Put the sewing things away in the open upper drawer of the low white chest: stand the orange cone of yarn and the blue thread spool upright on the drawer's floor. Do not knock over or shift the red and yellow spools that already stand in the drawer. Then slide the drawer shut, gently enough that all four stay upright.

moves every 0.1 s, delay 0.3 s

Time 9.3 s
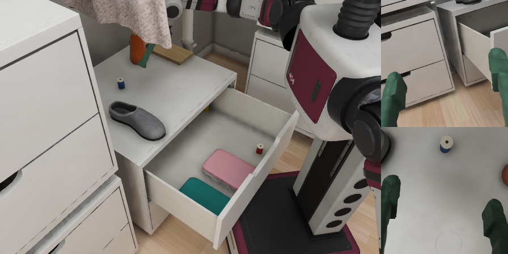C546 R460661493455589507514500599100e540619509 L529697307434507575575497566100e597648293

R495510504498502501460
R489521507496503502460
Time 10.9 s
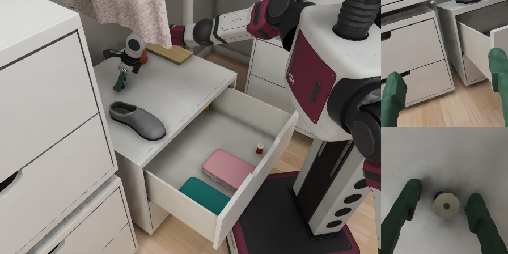C546 R432694495457590508518500598056e513631483 L529698307434507575575497566100e596649293

hold
R500500500500500500460
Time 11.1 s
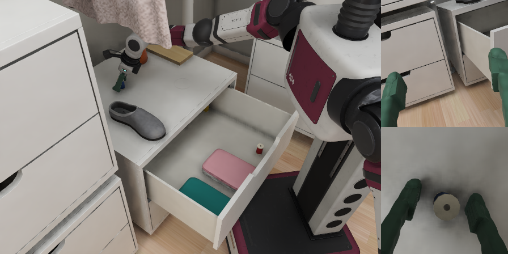C546 R431694495457590508518500598056e513631482 L529698307434507575575497566100e596649293

R500500500500500500460
R500500500500500500460
hold
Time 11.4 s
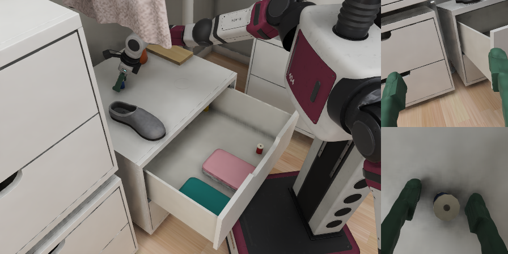C546 R431694495457590508518500598056e513631482 L529698307434507575575497566100e596649293

R500500500500500500460
R500500500500500500465
hold
